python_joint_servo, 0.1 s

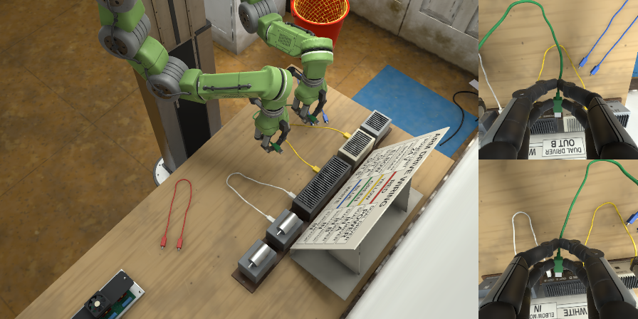R joints -29 -12 32 92 121 146 61, 393 -24 151, 0 0 -100, 1 100 0, 0, tips 18 -3 146, 18 6 147, -18 12 145, -18 -13 145. L joints -13 -17 29 101 118 150 40, 393 128 151, 0 0 -100, 1 100 0, 0, tips 18 3 146, 18 -7 147, -18 -13 146, -18 12 146. Torso joints 845. Base. Camera 897 -558 1240, -41 33 -85, 67 74 -3
right.servo_j([-0.512, -0.203, 0.560, 1.600, 2.110, 2.556, 1.061])
right.gripper.move(0.000)
right.move_thumb(0.018, -0.003, 0.146)
right.move_index(0.018, 0.006, 0.147)
right.move_middle(-0.018, 0.012, 0.145)
right.move_ring(-0.018, -0.013, 0.145)
left.servo_j([-0.219, -0.289, 0.510, 1.763, 2.058, 2.622, 0.696])
left.gripper.move(0.000)
left.move_thumb(0.018, 0.003, 0.146)
left.move_index(0.018, -0.007, 0.147)
left.move_middle(-0.018, -0.013, 0.146)
left.move_ring(-0.018, 0.012, 0.146)
torso.move(0.845)
base.move(0.000, 0.000, 0.000)

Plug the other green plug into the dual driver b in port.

right.servo_j([-0.516, -0.208, 0.562, 1.606, 2.108, 2.558, 1.063])
right.move_thumb(0.018, 0.030, 0.122)
right.move_index(0.018, -0.040, 0.108)
right.move_middle(-0.018, -0.031, 0.113)
right.move_ring(-0.018, 0.031, 0.114)
left.servo_j([-0.219, -0.295, 0.512, 1.770, 2.057, 2.622, 0.695])
left.move_thumb(0.019, -0.031, 0.121)
left.move_index(0.018, 0.038, 0.109)
left.move_middle(-0.018, 0.033, 0.112)
left.move_ring(-0.018, -0.033, 0.112)
base.move(0.022, -0.008, 0.080)
